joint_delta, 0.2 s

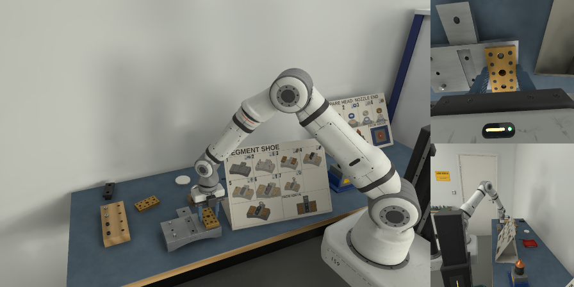R joints 52 42 103 0 34 45, 392 -425 63, 1 0 -100, -99 12 -1, 50. Torso joints 588. Base. Camera 765 304 806, -43 -77 -47, -87 49 0

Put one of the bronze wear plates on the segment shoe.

R500503501499496500490 B500500500
